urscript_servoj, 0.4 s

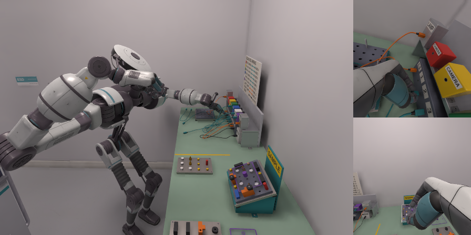R joints 114 80 -35 133 105 -65 61, 495 -205 524, 11 62 -78, 96 15 26, 9, tips 21 37 153, 23 79 155, 9 54 92. L joints 147 130 -123 124 26 -73 154, 390 796 54, 75 24 -62, 53 -78 33, 0, tips 23 -45 153, 25 -72 155, 9 -56 79. Torso joints 392. Base. Camera 1070 -854 786, -55 74 -40, 81 58 -4
servoj([1.9869, 1.4041, -0.6117, 2.3222, 1.8361, -1.1402, 1.0595]) # right
rq_move(235) # right
set_thumb([0.021, 0.037, 0.153]) # right
set_index([0.023, 0.079, 0.155]) # right
set_middle([0.009, 0.054, 0.092]) # right
servoj([2.5716, 2.2666, -2.1433, 2.1629, 0.4618, -1.2769, 2.6872]) # left
rq_move(255) # left
set_thumb([0.023, -0.045, 0.153]) # left
set_index([0.025, -0.072, 0.155]) # left
set_middle([0.009, -0.056, 0.079]) # left
set_torso([0.392])
set_base([0.000, 0.000, 0.0000])

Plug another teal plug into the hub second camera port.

servoj([1.9869, 1.4006, -0.6133, 2.3209, 1.8330, -1.1415, 1.0605]) # right
set_thumb([0.021, 0.036, 0.153]) # right
servoj([2.5801, 2.2464, -2.1556, 2.1513, 0.4606, -1.2808, 2.6984]) # left
set_thumb([0.026, -0.067, 0.145]) # left
set_index([0.028, -0.049, 0.146]) # left
set_middle([0.009, -0.055, 0.079]) # left
set_base([0.000, 0.000, -0.0003])
